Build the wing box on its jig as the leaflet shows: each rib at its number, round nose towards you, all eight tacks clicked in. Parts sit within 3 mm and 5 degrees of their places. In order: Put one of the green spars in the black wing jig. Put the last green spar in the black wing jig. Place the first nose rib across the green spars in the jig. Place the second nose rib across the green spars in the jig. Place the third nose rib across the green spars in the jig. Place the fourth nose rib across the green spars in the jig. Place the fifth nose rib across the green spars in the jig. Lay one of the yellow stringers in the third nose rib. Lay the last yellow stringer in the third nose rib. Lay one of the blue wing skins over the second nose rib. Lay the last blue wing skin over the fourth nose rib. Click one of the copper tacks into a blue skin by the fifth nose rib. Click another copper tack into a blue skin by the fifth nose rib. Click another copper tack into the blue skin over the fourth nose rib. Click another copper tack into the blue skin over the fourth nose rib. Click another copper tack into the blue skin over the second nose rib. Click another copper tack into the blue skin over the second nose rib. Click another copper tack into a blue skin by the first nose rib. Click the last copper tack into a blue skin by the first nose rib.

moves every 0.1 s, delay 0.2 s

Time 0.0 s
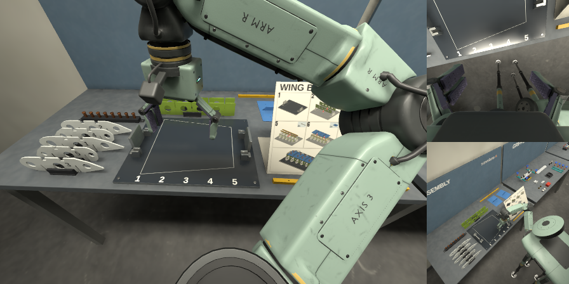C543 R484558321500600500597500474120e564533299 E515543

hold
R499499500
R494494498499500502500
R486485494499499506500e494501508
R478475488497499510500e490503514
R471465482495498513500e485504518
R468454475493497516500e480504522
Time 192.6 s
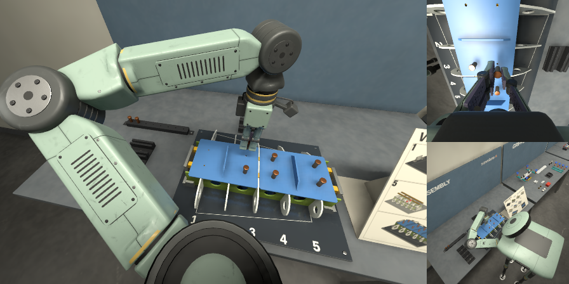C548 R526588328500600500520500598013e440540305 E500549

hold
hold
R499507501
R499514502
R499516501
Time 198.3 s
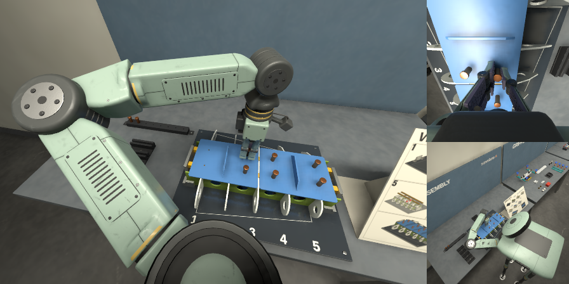C548 R527598328500600500520500598012e439544307 E500549

hold
hold
R500499500
R500495500
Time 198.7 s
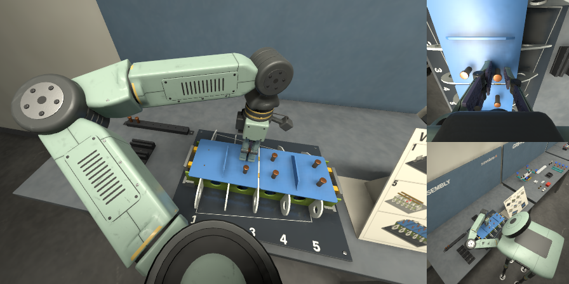C548 R527598328500600500520500598024e439544307 E500549

R500489500
R500485500
R500483500
R500486500
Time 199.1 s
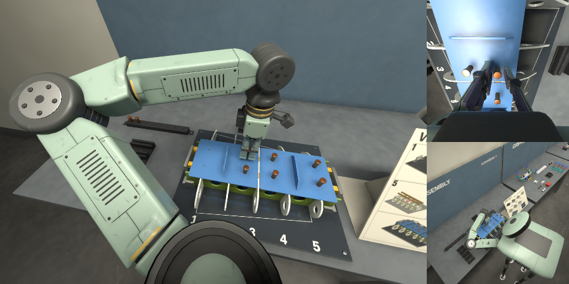C548 R527595328500600500520500598024e439543307 E500549

R500490500
hold
R500499500
hold
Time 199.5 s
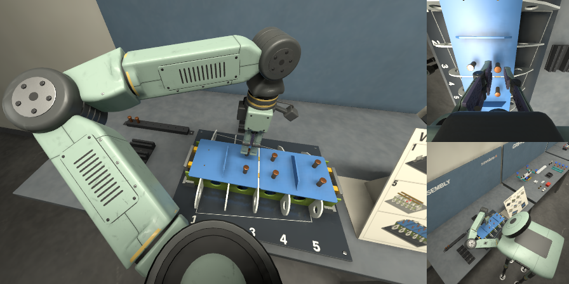C548 R527589328500600500520500598024e440541306 E500549

R500500500500500501476
hold
hold
hold
hold
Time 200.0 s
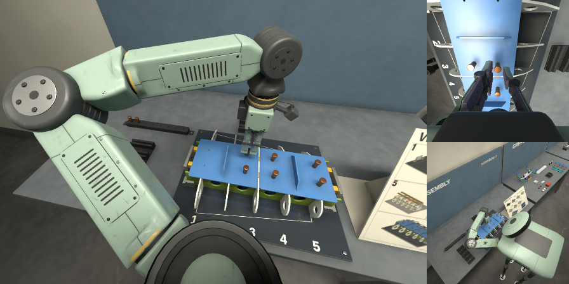C548 R527589328500600500520500598017e440540306 E500549

hold
R500502500
R500506500
R500509500
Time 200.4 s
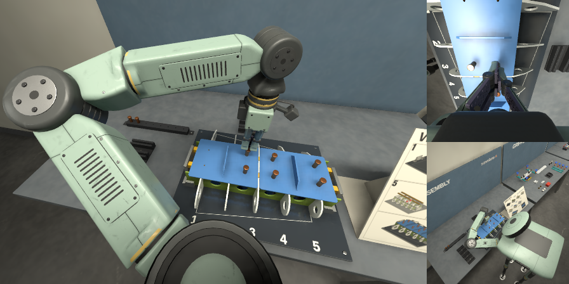C548 R527589328500600500520500598000e440540306 E500549

R500510500
R500510500
R501512500
R501510500
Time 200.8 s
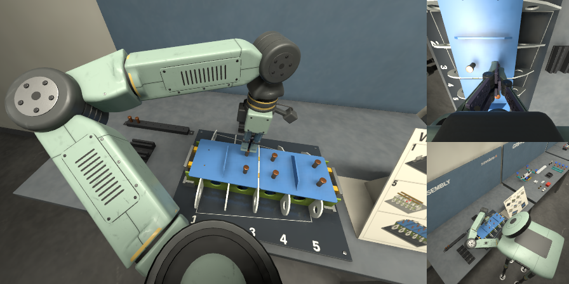C548 R527591328499600500520500598000e440541307 E500549

R501510500
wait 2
R501503500
R500496500
R496490502500500499500
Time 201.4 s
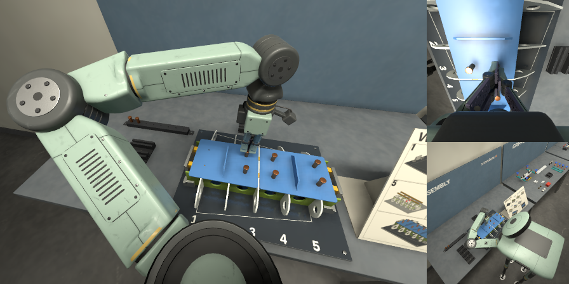C548 R527592328499600501520500598000e440542307 E500549

R489487505
R476493513
R464500520500500500528
R456504523
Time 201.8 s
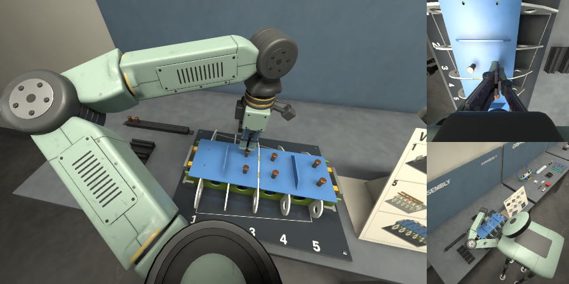C548 R525589329500600500520500598000e439542305 E500549

R454506524
R453507525
R453507525e484504476
R452507526e487495474
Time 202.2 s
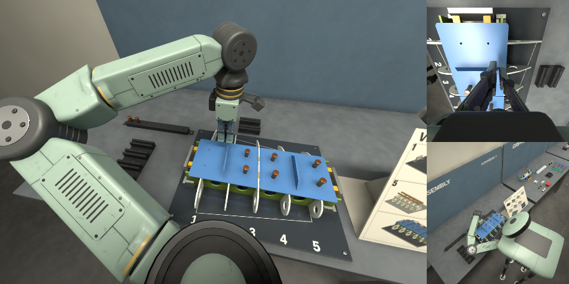C548 R508590338500600500520500598008e429549297 E500549

R452506525e490499480
R453507525e491508487
R453507525
R453507525
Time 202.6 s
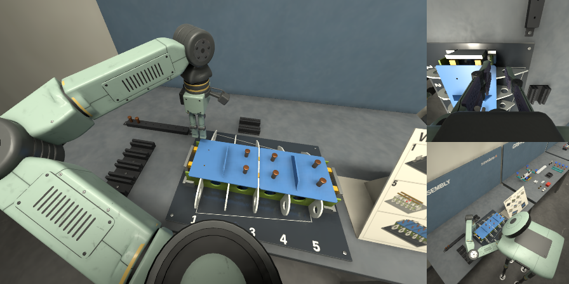C548 R488593349500600500520500598028e423551288 E500549

R452507526e498495491
R453507525e500491493
R452505525e500497498
R454506525
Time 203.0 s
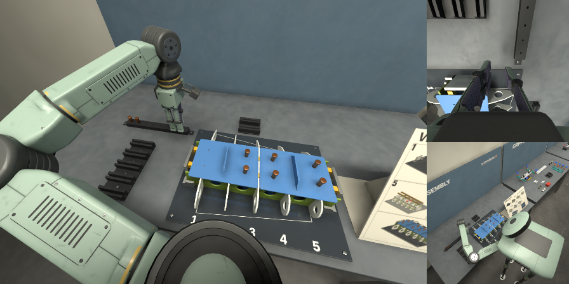C548 R468596359501600500520500598028e421553284 E500549

R452507527
R453507526
R454506526
R455506525
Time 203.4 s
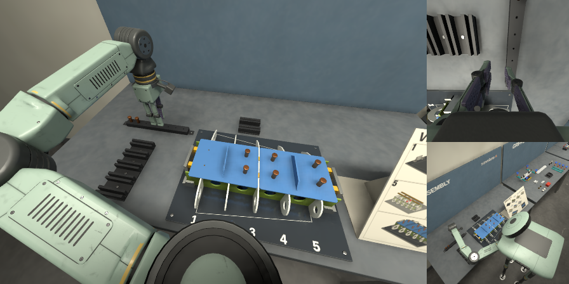C548 R448599370500600500520500598028e421554285 E500549

R457507524
R462508521
R470508517
R481508512
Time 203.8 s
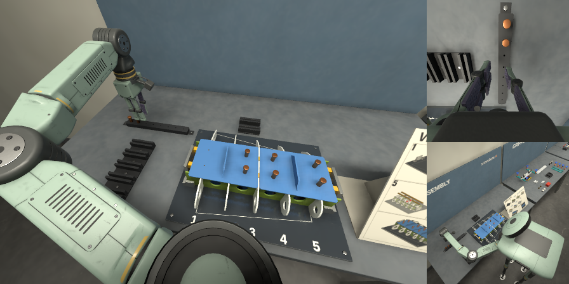C548 R429601380501600500520500598028e423557291 E500549

R490507507
R496504503
hold
R500500501
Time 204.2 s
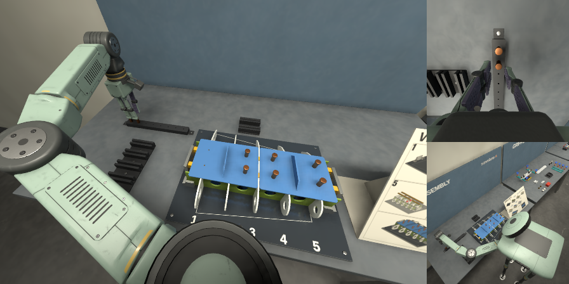C548 R419605384500600500520500598028e425559296 E500549

hold
R501501500
R501505500
R501510500
